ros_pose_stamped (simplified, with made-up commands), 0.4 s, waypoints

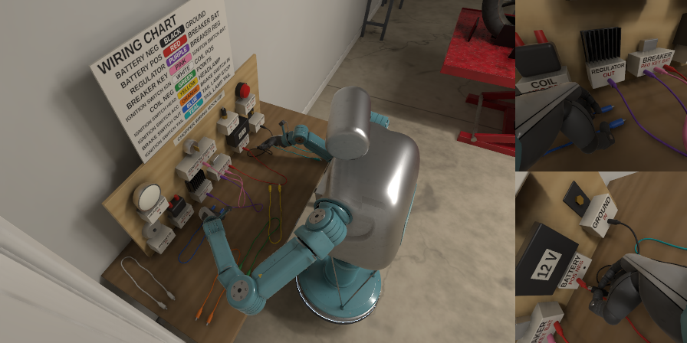R 550 -147 877, 63 73 -27, 46 -63 -63, 1, tips 20 34 106, 19 56 108, 6 44 65. L 552 227 830, 0 -57 -82, -100 0 0, 11, tips 18 -29 106, 18 -65 107, 6 -44 74. Base. Camera 15 678 1927, 35 -52 -78, -87 -49 -6
right_pose: {position: {x: 0.5496, y: -0.1470, z: 0.8770}, orientation: {x: -0.795, y: -0.057, z: -0.428, w: 0.427}}
right_gripper: {position: 0.0011}
right_thumb: {thumb_x: 0.0195, thumb_y: 0.0341, thumb_z: 0.1061}
right_index: {index_x: 0.0189, index_y: 0.0564, index_z: 0.1085}
right_middle: {middle_x: 0.0063, middle_y: 0.0440, middle_z: 0.0649}
left_pose: {position: {x: 0.5516, y: 0.2269, z: 0.8296}, orientation: {x: 0.674, y: -0.674, z: 0.213, w: 0.214}}
left_gripper: {position: 0.0108}
left_thumb: {thumb_x: 0.0175, thumb_y: -0.0287, thumb_z: 0.1061}
left_index: {index_x: 0.0175, index_y: -0.0653, index_z: 0.1074}
left_middle: {middle_x: 0.0062, middle_y: -0.0435, middle_z: 0.0740}
base: {forward: 0.0000, left: 0.0000, turn_left: 0.000}

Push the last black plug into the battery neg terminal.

right_pose: {position: {x: 0.5551, y: -0.1558, z: 0.8682}, orientation: {x: -0.826, y: 0.058, z: -0.359, w: 0.432}}
right_gripper: {position: 0.0007}
right_thumb: {thumb_x: 0.0199, thumb_y: 0.0380, thumb_z: 0.1044}
right_index: {index_x: 0.0194, index_y: 0.0534, index_z: 0.1067}
right_middle: {middle_x: 0.0063, middle_y: 0.0452, middle_z: 0.0635}
left_pose: {position: {x: 0.5515, y: 0.2263, z: 0.8296}, orientation: {x: 0.674, y: -0.674, z: 0.215, w: 0.212}}
left_gripper: {position: 0.0103}
left_thumb: {thumb_x: 0.0176, thumb_y: -0.0286, thumb_z: 0.1061}
left_index: {index_x: 0.0172, index_y: -0.0644, index_z: 0.1082}
left_middle: {middle_x: 0.0062, middle_y: -0.0437, middle_z: 0.0742}
base: {forward: 0.0000, left: -0.0002, turn_left: 0.000}
